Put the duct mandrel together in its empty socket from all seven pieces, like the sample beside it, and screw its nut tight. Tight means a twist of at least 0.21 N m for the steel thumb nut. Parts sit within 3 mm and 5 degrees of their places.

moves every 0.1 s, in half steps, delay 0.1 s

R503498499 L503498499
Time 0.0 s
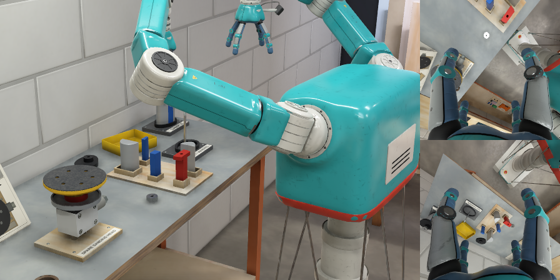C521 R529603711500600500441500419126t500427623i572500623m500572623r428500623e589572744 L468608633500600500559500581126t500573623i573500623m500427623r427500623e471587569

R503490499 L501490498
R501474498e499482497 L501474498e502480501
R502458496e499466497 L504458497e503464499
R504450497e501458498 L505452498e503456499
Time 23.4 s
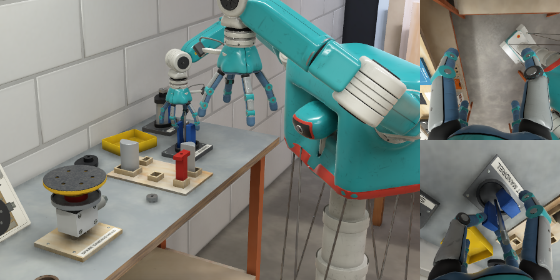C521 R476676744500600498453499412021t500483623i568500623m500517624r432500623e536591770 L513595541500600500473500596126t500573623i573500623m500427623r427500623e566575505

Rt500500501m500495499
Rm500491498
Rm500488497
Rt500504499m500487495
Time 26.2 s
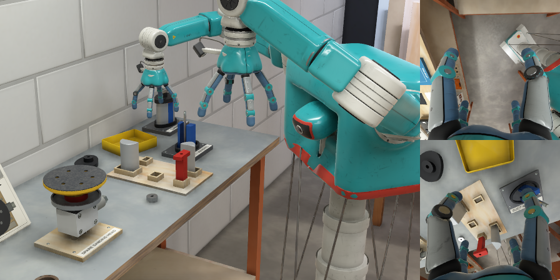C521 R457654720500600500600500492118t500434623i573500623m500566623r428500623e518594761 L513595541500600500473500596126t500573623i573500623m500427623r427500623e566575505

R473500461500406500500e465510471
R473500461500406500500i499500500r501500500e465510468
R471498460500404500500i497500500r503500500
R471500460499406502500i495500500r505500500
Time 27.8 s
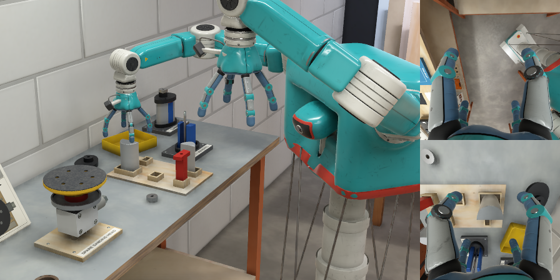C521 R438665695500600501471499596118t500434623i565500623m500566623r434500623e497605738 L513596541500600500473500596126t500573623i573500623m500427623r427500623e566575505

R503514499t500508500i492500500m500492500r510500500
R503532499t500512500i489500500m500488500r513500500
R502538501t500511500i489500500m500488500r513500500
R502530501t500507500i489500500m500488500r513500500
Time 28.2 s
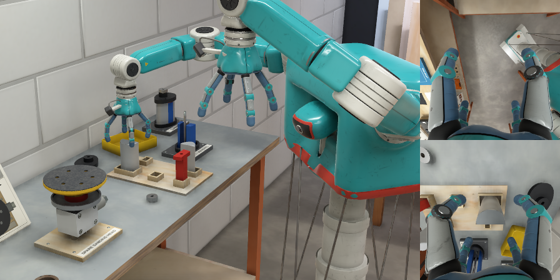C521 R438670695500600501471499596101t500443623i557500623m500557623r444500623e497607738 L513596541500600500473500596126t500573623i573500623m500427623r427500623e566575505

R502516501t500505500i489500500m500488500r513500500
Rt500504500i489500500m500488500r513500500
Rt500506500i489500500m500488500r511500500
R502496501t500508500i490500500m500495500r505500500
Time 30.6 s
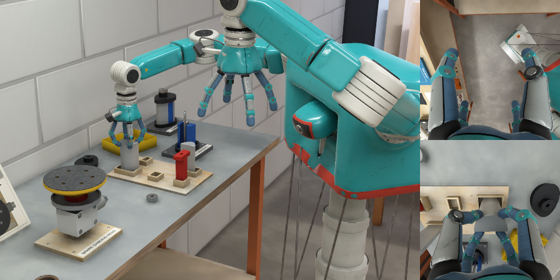C521 R438674695500600501471499596036t500475622i527500622m500524621r476500621e497609738 L512596541500600500473500596126t500573623i573500623m500427623r427500623e566575505

hold
R502476501
R502452501i464499478m501469481r531499481
R500422500i464499478m501469481r531499481
R502398501i464499478m501469481r530498481
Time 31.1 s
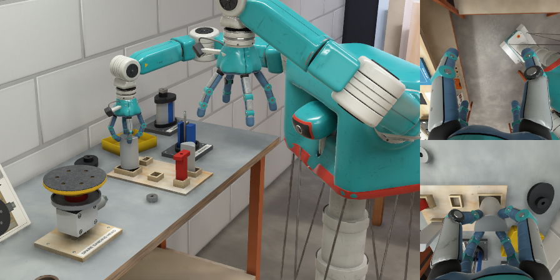C521 R438668695500600501471499596036t500475622i527500622m500524621r476500621e497607738 L512595541500600500473500596126t500573623i573500623m500427623r427500623e566575505

R503384499i464498478m501469481r530498481
R505382503500506500500i464498478m501470481r530498481e507448499
R515388514500526500500i464498478m501470481r530498481e512448506
R527400530500550500500i464498478m502470481r530498481e526456524
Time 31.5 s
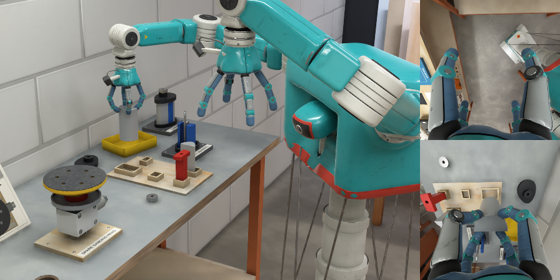C521 R439644696500600501475499597036t500475622i527500622m500524621r476500621e498597738 L512595541500600500473500596126t500573623i573500623m500427623r427500623e566575505

R541438543500570500500i464498478m502470481r530498481e534470540
R546472551500584500500i464498478m502470481r530497481e542480551
R547492553498590499500i464497478m502470482r530497482
R547494553500592500500i464497478m502470482r530497482
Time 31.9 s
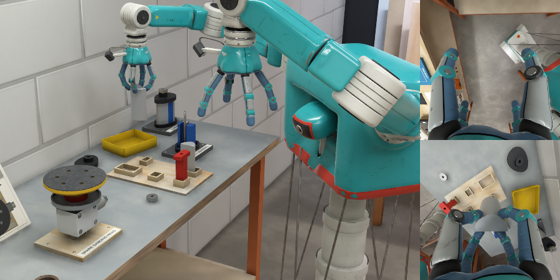C521 R447633706500600500530500595036t500475622i528500622m500524621r476500621e505590746 L512595541500600500473500596126t500573623i573500623m500427623r427500623e566575505

R551494553500592500500i464497478m502470482r530497482
R551494553500590500500i464497478m502470482r530497482
R549494554500592500500i464497478m502470482r530497482
R548494551500592500500i464497478m503470482r530497482
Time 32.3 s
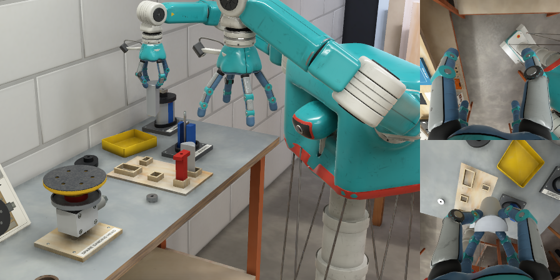C521 R458634718500600500585500553036t500475622i528500622m500524621r476500621e516588758 L512596541500600500473500596126t500573623i573500623m500427623r427500623e566575505

R549494554500592500500i464497477m503470482r530496482
R549492554500592500500i464497477m503470482r530496482
R549492554500592500500i464496477m503471482r530496482
R549494554500590500500i463496477m503471483r530496482
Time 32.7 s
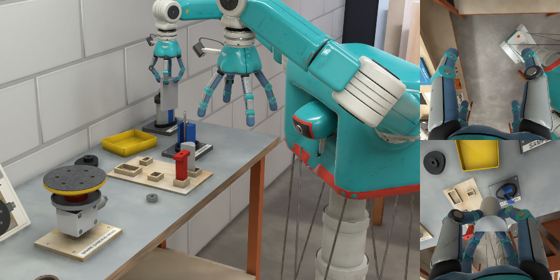C521 R469634730500600500599500485036t500475622i528500622m500524621r476500621e529586766 L512595541500600500473500596126t500573623i573500623m500427623r427500623e566575505

R549494554498590499500i463496477m503471483r530496482
R550494552498592499500i463496477m503471483r529496482
R550496552500590500500i463496477m503471483r529496482
R544506550501584498500i463496476m503471483r529496482
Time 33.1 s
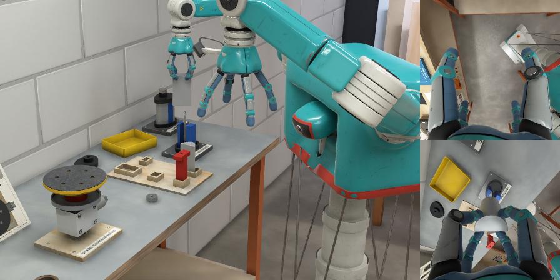C521 R479634742499600499566500425036t500475622i528500622m500524621r476500621e544583771 L512595541500600500473500596126t500573623i573500623m500427623r427500623e566575505

R534534538501564498500i463496476m503471483r529496482e543498509
R521562524500540500500i463496476m503472483r529496482e524504506
R508572511500520500500i463496476m504472483r529495482
R503572504i463496476m504472484r529495483
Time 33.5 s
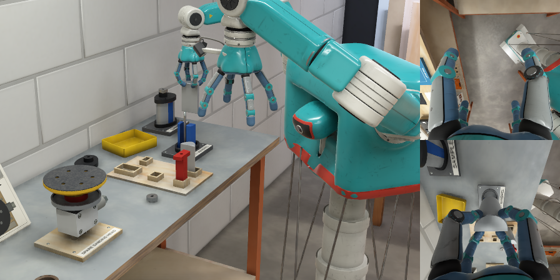C521 R486644749500600499530500405036t500475622i528500622m500524621r476500621e553582773 L513595541500600500473500596126t500573623i573500623m500427623r427500623e566575505

R503572499i463496476m504472484r529495483
R503568499i463496476m504472484r529495483
R503556499i463495476m504472484r529495483
R501540498i462495475m504472484r529495483
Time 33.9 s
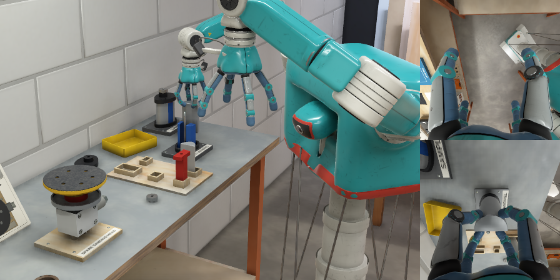C521 R486661749500600500529500404036t500475622i528500622m500524621r476500621e550584773 L513595541500600500473500596126t500573623i573500623m500427623r427500623e566575505

R501520498i462495475m504473484r528495483
R502500501i462495475m504473484r528495483
Ri463495476m504473485r528495483
Ri463495476m504473485r528494484
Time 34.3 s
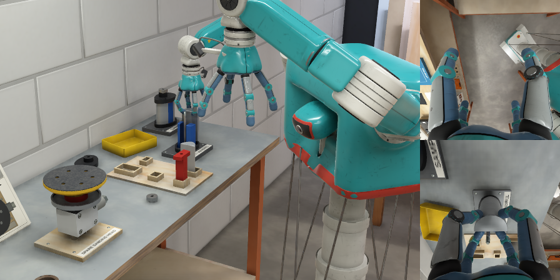C521 R486666749500600500529500404036t500475622i528500622m500524621r476500621e548584772 L512595541500600500473500596126t500573623i573500623m500427623r427500623e566575505

Ri462495475m504473485r528494483
Ri462495475m504473485r528494484
Ri462495475m505473485r528494484
Ri463495476m505473486r528494484
R501494498i462495476m505474486r528494484
R495498493498498499500i462495475m505474485r528494484
R490502488497494496500i462495475m505474485r528494484
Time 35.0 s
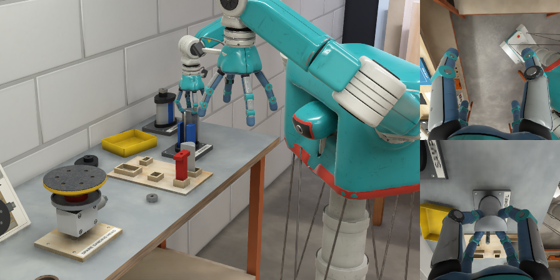C521 R486666749500600500529500404035t500475622i528500622m500523621r476500621e548584772 L513595541500600500473500596126t500573623i573500623m500427623r427500623e566575505

R491504491i462494475m505474486r527494484
R496504494t501526485i462494475m505474486r527493484
R501504498t501526485i462494475m505474486r527493484
R503504499t501526485i462494475m505474486r527493484
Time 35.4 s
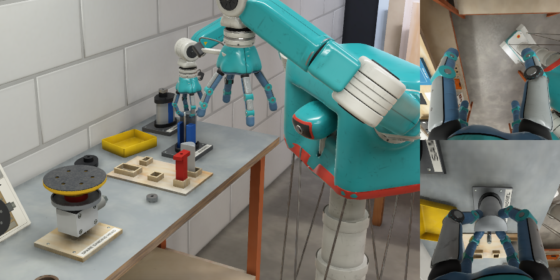C521 R484668747502600498531498405035t500475622i527500622m500523621r476500621e545586772 L512596541500600500473500596126t500573623i573500623m500427623r427500623e566575505

R500504500t501526485i462494475m505475486r527493484
R500504500t501526485i462494475m505475486r527493485
R502504501t501526485i462494475m506475486r527493485
R504504502t501526485i462494475m506475487r527493485
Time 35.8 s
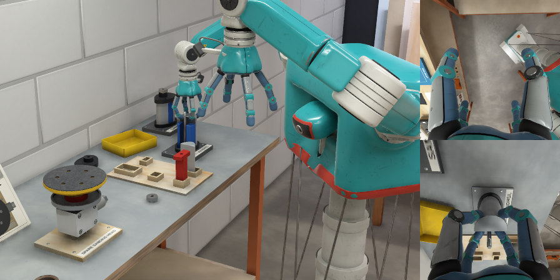C521 R484670747502600498531498405035t500475622i527500622m500524621r476500621e544586772 L512596541500600500473500596126t500573623i573500623m500427623r427500623e566575505

R504502502t501526485i462494475m506475487r527493485
R502502501i462494475m506475487r527493485
Ri462494475m506475487r527492485
Rt501526485i462493475m506475487r526492485
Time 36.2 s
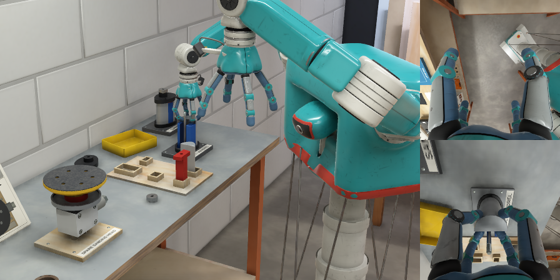C521 R484672747501600498531498405036t500475622i528500622m500524621r476500621e543587772 L513595541500600500473500596126t500573623i573500623m500427623r427500623e566575505

Rt501526485i462493475m506476487r526492485
Rt501526485i462493475m506476487r526492485
Rt501526485i462493475m506476487r526492485
Rt501526485i462493475m506476487r526492485
Rt501526485i462493475m506476488r526492486
Rt501526485i462493475m506476488r526492486
R502500501t501521490i468497483m505481492r521497490
R500498500t500507497i488498496m502493497r507498497
Rt500499500i501500500m500501500r499500500
R500496500t500498500i502500500m500502500r498500500
R500492500t500498500i502500500m500502500r497500500
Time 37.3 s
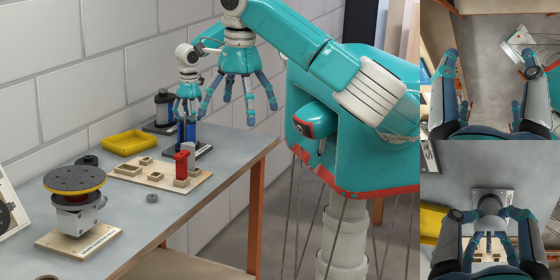C521 R484672747501600498531498405039t500473622i530500622m500525622r475500621e543587772 L513595541500600500473500596126t500573623i573500623m500427623r427500623e566575505

R502474501
R503450499501500503500m500501500r499500500
R503422490i499500500m500502500r499500501
R501406476t500498500m500504501r497500501
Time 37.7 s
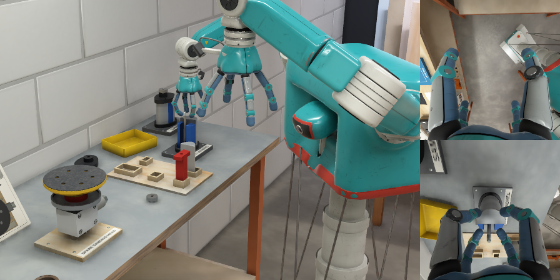C521 R484665747500600499531499405042t500471622i531500622m500526622r473500621e546585772 L513595541500600500473500596126t500573623i573500623m500427623r427500623e566575505

R502432440502500501500i500500501m500504501r497500501
R504470401502502501500t500498501r497500501
R505494381m500502501r497500501 L500498500
R503504376t500499501
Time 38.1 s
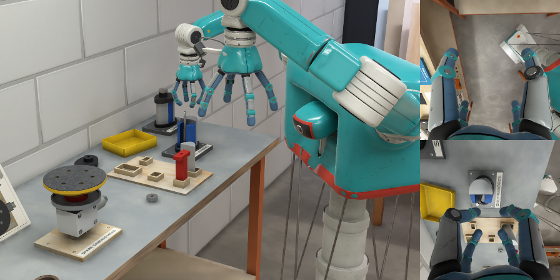C521 R484653731500600500531500405048t500469623i531500623m500530623r470500622e544584771 L513595541500600500473500596126t500573623i573500623m500427623r427500623e566575505

R505506377500502500500i501500500e415514468
R506508379m500501500
R504518387498502499500
R505534403498502499500
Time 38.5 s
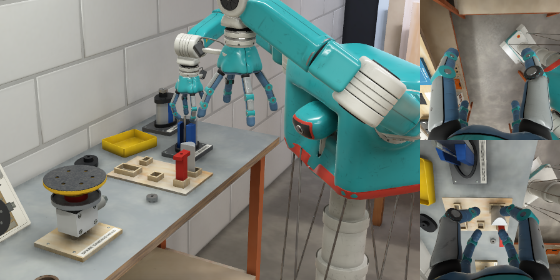C521 R485656703500600500530500405050t500468623i532500623m500531623r469500623e526588764 L513596541500600500473500596126t500573623i573500623m500427623r427500623e566575505

R503540441
R503540477
R504524497
hold
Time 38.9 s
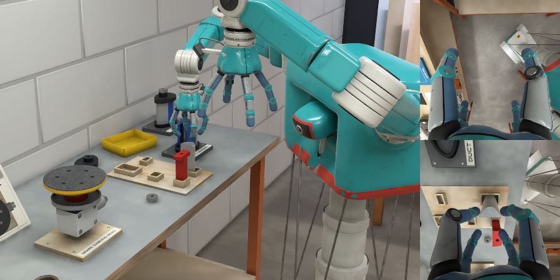C521 R485665692500600500529500404050t500468623i532500623m500532623r469500623e513593757 L513596541500600500473500596126t500573623i573500623m500427623r427500623e566575505

R502496501
hold
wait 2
R502516501
R502534501
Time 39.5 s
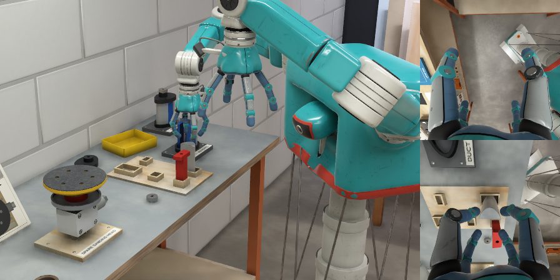C521 R485666693500600500529500404050t500468623i532500623m500532623r469500623e513594757 L513596541500600500473500596126t500573623i573500623m500427623r427500623e566575505

R499536502
R499530502
R502518501
hold
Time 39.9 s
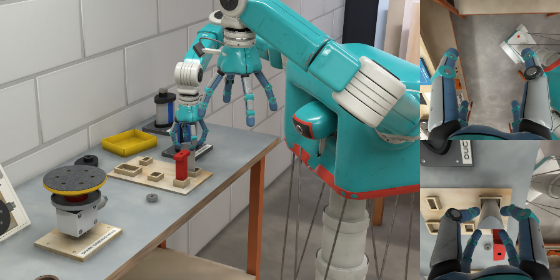C521 R485674693500600500529500404050t500468623i532500623m500532623r469500623e512597756 L512596541500600500473500596126t500573623i573500623m500427623r427500623e566575505

hold
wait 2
Rt500506500i495500500m500495500r505500500
hold
R501494498t500506500i495500500m500495500
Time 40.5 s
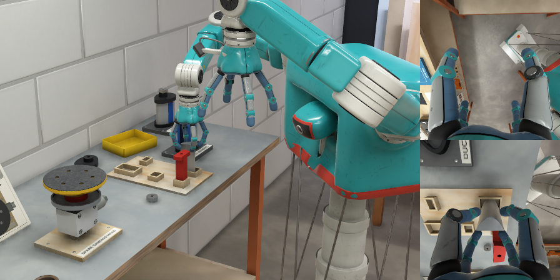C521 R485674693500600500529500404045t500471623i530500623m500530623r470500623e512598756 L513596541500600500473500596126t500573623i573500623m500427623r427500623e566575505

Rt500506500i495500500m500495500r505500500
Rt500506500i495500500m500495500r504500500
R502498501t500506500i495500500m500495500r505500500
Rt500500499i495500500m500495500r505500500
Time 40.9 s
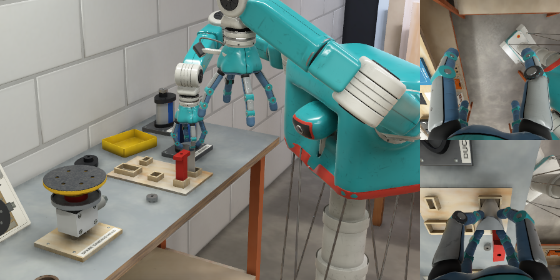C521 R485674692500600500529500404033t500478624i524500623m500524623r476500623e511598756 L513596541500600500473500596126t500573623i573500623m500427623r427500623e566575505

Ri495500500m500495500r505500500
Rt500507497i493500497m500493497r507500497
Rt500520492i478500488m500479489r521500489
Rt500528484i466500476m500467477r532500478
Rt500530481i463500472m500465474r534500475
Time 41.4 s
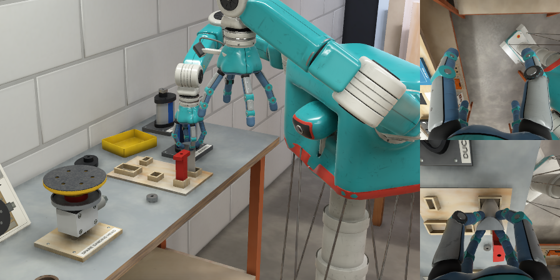C521 R485674693500600500529500404028t500479623i522500623m500520623r480500622e511598756 L513596541500600500473500596126t500573623i573500623m500427623r427500623e566575505

Rm500467476r533500476
Rm500468477r532499477
Rt500529482i463499473r532499477
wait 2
R502474501i463499473m501468477r532499477
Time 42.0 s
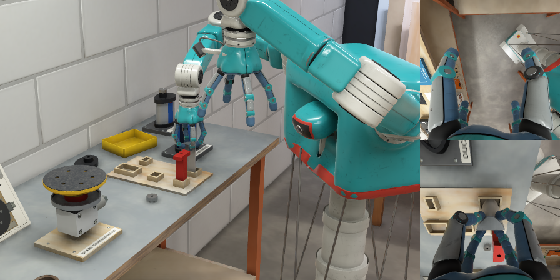C521 R485674693500600500529500404025t500480623i522500623m500518622r481500622e511598756 L512596541500600500473500596126t500573623i573500623m500427623r427500623e566575505

R502448501i463499473m501468477r532499477
R502418501500496500500i463498472m501468477r532498476
R500402504500488500500i463498472m501468477r532498476
R497416519500458500500i463498472m501468477r532498477
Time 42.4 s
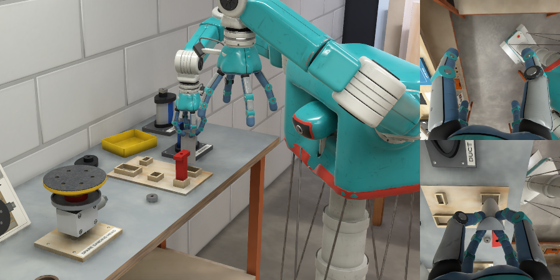C521 R485662693500600500532500405025t500480623i522500623m500518622r481500622e514594757 L512596541500600500473500596126t500573623i573500623m500427623r427500623e566575505

R493444535500426500500i463498472m501468477r532498477e533474519
R493470544500410500500i463498472m502469477r532498477
R494488542500406500500i463498472m502469477r532498477
R493496544500402500500i462497472m502469477r532497477
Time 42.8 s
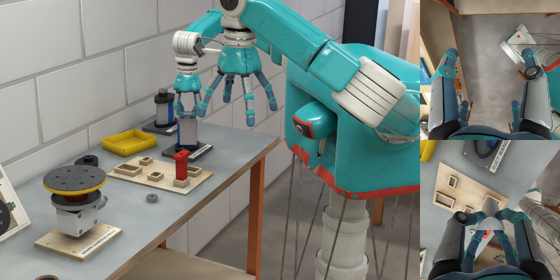C521 R484652700500600499577500436025t500480623i522500623m500518622r482500622e520588761 L513596541500600500473500596126t500573623i573500623m500427623r427500623e566575505

R493496544500402500500i462497472m502469478r532497477
R495494545500404500500i462497472m502469478r532497477
R496494543501404503500i462497472m502469478r532497477
R493496544501404503500i462497472m502469478r531497477
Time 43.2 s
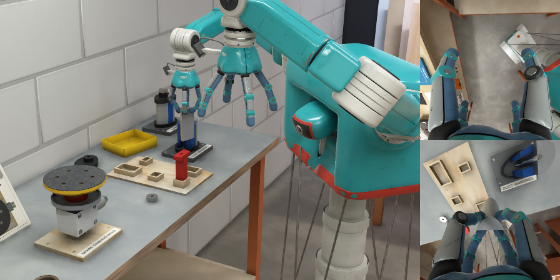C521 R482652710501600500600499504025t500480623i522500623m500518622r482500622e526588765 L512596541500600500473500596126t500573623i573500623m500427623r427500623e566575505

R493494544500404500500i462497472m502469478r531497477
R493494544500402500500i462497472m502469479r531497478
R495496545500404500500i462497472m503469479r531496478
R495496545500404500500t501529481i462497472m503470479r531496478
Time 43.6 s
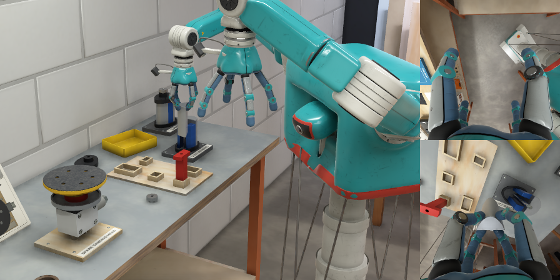C521 R480652720500600500571500570025t500480623i522500623m500518622r482500622e532588768 L512596541500600500473500596126t500573623i573500623m500427623r427500623e566575505

R492494546502402501500i462497472m503470479r531496478
R493494544502404501500i462496472m503470479r531496478
R494502542500406500500i462496472m503470479r531496478
R496530534500422500500i462496471m503470479r531496478
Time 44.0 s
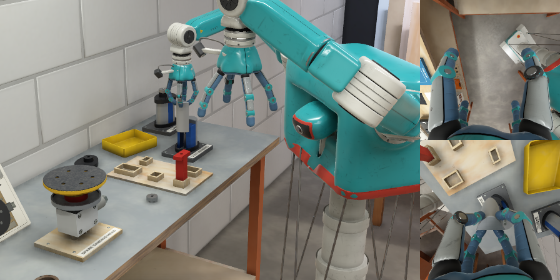C521 R478652729500600501507499600025t500480623i522500623m500518622r482500622e537587770 L512596541500600500473500596126t500573623i573500623m500427623r427500623e566575505

R496556525500442500500t501529481i462496471m503470479r531496478
R498556513500470500500t501529481i462496471m503470479r531496478
R500544504500490500500t501529481i462496472m503471480r530496479
R502522501t501529481i462496471m503471480r530495478
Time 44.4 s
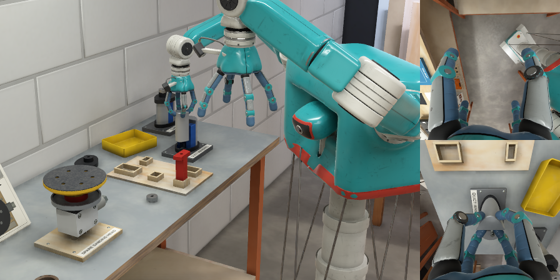C521 R477664734500600500471500596025t500480623i522500623m500518622r482500622e537588770 L512596541500600500473500596126t500573623i573500623m500427623r427500623e566575505

Rt501529481i462496471m503471480r530495478
Rt501529481i462496471m503471480r530495479
Rt501529481i462496471m504471480r530495479
Rt501529481i462496471m504471481r530495479
Rt501529481i462495471m504471481r530495479
Rt501529481i462495471m504472481r530495479
Rt501529481i462495471m504472481r530495479
R502496501t501529481i462495471m504472481r530495479
R505500507500502500500t501529481i462495471m504472482r529494480
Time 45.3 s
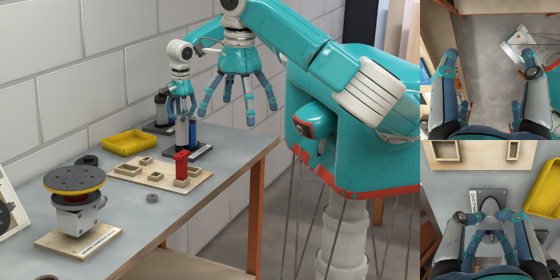C521 R477666734500600500471500596025t500480623i522500623m500518622r482500622e536589770 L513596541500600500473500596126t500573623i573500623m500427623r427500623e566575505

R507504513t501529481i462495471m504472482r529494480
R508504511t501529481i462495471m504472482r529494480
R505504507t501529481i462495471m504472482r529494480
R503504504t501529481i462495471m504473482r529494480
